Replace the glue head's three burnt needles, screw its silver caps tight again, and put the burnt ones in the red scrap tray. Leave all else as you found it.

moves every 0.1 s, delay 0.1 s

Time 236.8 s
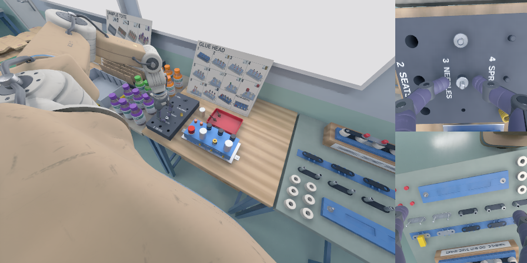C556 R654576237500600500427500569126t500426646i500574647e599493221 L458641370500600500550500586028t500522646i500478647e421539347 E544555

hold
hold
L499498499
L498498500
hold
L500499499
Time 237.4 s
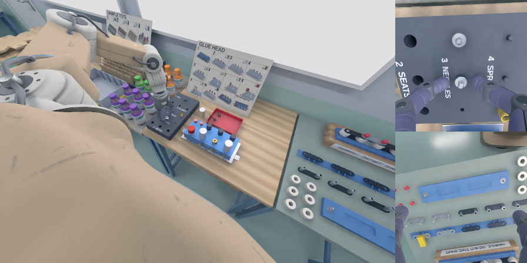C556 R654576237500600500427500569126t500426646i500574647e599493221 L458641370500600500550500586028t500522646i500478647e421539347 E544555

L500500498
hold
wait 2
L500499499t500496500i500505500
hold
Lt500496500i500505500
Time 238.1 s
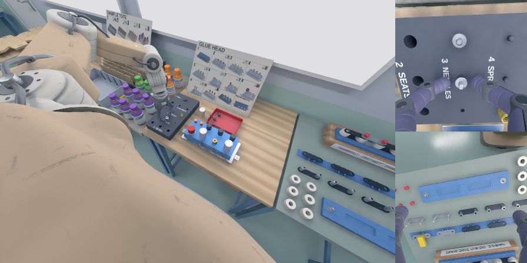C556 R654577237500600500427500569126t500426646i500574647e599493221 L458641370500600500550500586023t500520646i500480647e421539347 E544555

Lt500496500i500505500
Lt500496500i500505500
Lt500496500i500505500
Lt500501500i500501500
Lt500497499i500506498
Lt500492497i500512495
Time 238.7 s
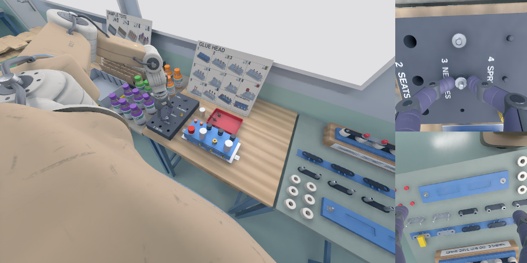C556 R654577237500600500427500569126t500426646i500574647e599493221 L458641371500600500550500586014t500515646i500485647e421539347 E544555

Lt500489495i500515493
Lt500490496
Lt500490496i500515494
hold
Lt500493498i500510497
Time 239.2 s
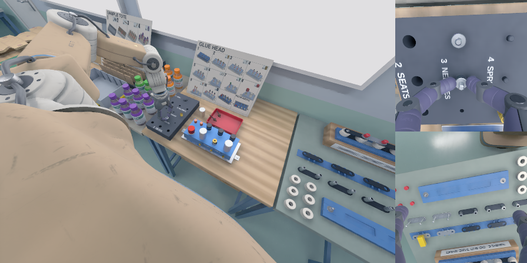C556 R654576237500600500427500569126t500426646i500574647e599493221 L458641370500600500550500586011t500514645i500487646e421539347 E544555

Lt500496499i500506498
L500497498
L500496498
L500494499
L500492499
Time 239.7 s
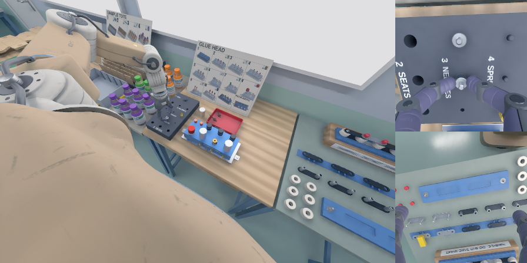C556 R654576237500600500427500569126t500426646i500574647e599493221 L458641370500600500550500586012t500514646i500486646e421539347 E544555

L500491498
L500490498
L500489499
L500489499
L500489498
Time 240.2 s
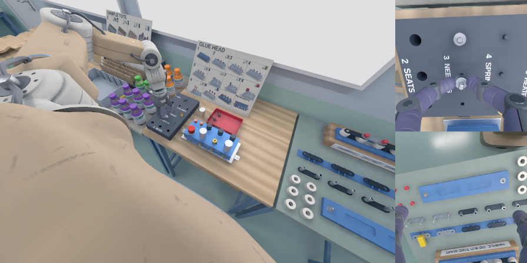C556 R654576237500600500427500569126t500426646i500574647e599493221 L458637370500600500550500586012t500514646i500486646e419538346 E544555

L500489498
L500490499
L500491499
L500492499
L500492499
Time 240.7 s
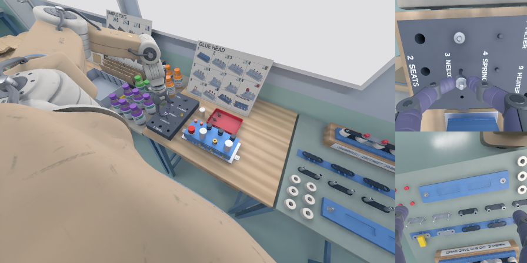C556 R654576237500600500427500569126t500426646i500574647e599493221 L458632370500600500550500586012t500514646i500486646e418536346 E544555

L500494499
L500496498
hold
hold
L500498499
L500494499
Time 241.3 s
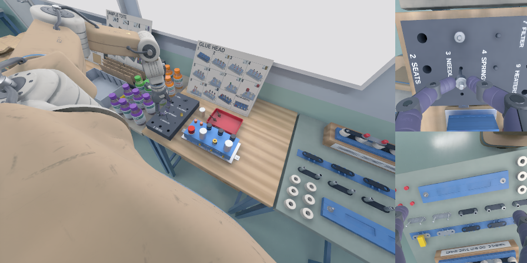C556 R654576237500600500427500569126t500426646i500574647e599493221 L458631370500600500550500586012t500514646i500486646e418536346 E544555

L500487499
L499481498
L499479498
L500477497
L502476497
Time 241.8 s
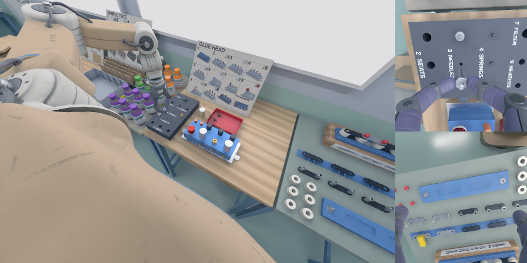C556 R654576237500600500427500569126t500426646i500574647e599493221 L458624370500600500550500586012t500514646i500486646e416535345 E544555

L507475495t500495498
L511476492t500494497i500509497
L517479488t500495498i500507498e512486505
L522485485i500506498e516485507
L526491483e521484508
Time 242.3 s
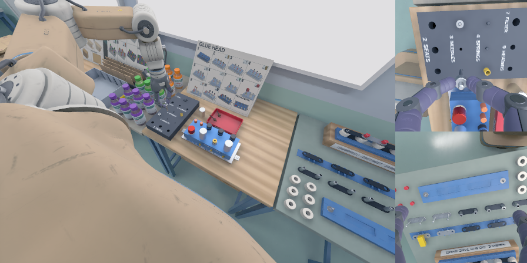C556 R654577237500600500427500569126t500426646i500574647e599493221 L465613367500600500550500586012t500514645i500486646e419530346 E544555

L528496480t500496499e524486508
L529497480e525490508
L530497479e527493509
L531497478e529493508
L530498478t500495498i500507497
